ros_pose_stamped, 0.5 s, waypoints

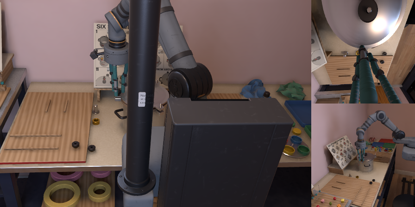R 559 207 182, 2 -1 -100, -72 -69 0, 28. Base. Camera -600 219 864, 83 -12 -54, -11 -99 7
pose: {position: {x: 0.5589, y: 0.2067, z: 0.1822}, orientation: {x: 0.920, y: -0.392, z: 0.010, w: 0.002}}
gripper: {position: 0.0282}
base: {forward: 0.0000, left: 0.0000, turn_left: 0.000}

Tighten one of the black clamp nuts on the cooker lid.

pose: {position: {x: 0.5589, y: 0.2066, z: 0.1824}, orientation: {x: 0.818, y: -0.576, z: 0.007, w: 0.002}}
gripper: {position: 0.0000}
base: {forward: 0.0000, left: 0.0002, turn_left: 0.000}
